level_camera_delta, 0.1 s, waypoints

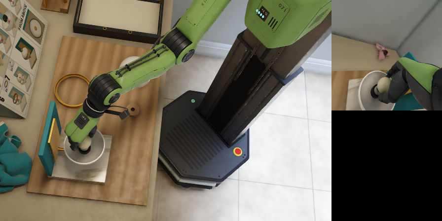R -79 1172 408, 0 100 0, -69 0 -72, 29, tips 15 15 125, 15 74 125, 7 45 69, -10 42 62. Base. Camera 1357, 14 90 41, 99 -15 0

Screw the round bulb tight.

R500500500500501500502t490500500i510501500m500500499r500500499 B500500500
